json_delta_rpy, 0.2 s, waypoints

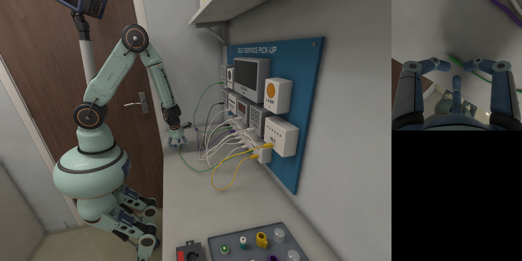R 335 113 24, 5 33 -94, -15 -93 -33, 27, tips 0 -21 132, 19 11 132, -18 10 133. Base. Camera 320 -836 539, 12 90 -42, 98 -17 -9

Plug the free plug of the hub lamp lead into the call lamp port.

{"arm": {"position": {"x": 0.5, "y": -0.1, "z": 0.6}, "rotation": {"roll": 0.1, "pitch": -0.1, "yaw": -0.1}, "grip": 0.20, "thumb": {"thumb_x": 0.0, "thumb_y": -1.0, "thumb_z": 0.0}, "index": {"index_x": 0.1, "index_y": 0.1, "index_z": -0.1}, "middle": {"middle_x": -1.1, "middle_y": 0.5, "middle_z": 0.0}}, "base": {"forward": 0.0, "left": -0.1, "turn_left": 0.0}}
